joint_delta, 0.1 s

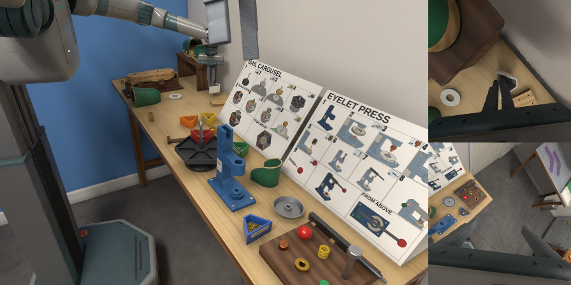R joints -7 134 7 113 107 -83 62, 458 -556 492, 0 -42 -91, -57 -74 35, 128. L joints 70 51 -86 70 82 -74 90, 666 476 60, 0 0 -100, 94 -34 0, 8. Torso joints 848. Base. Camera 331 -933 574, 21 83 -52, 97 -24 1

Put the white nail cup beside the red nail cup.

L537520513546506449522492 B500500500
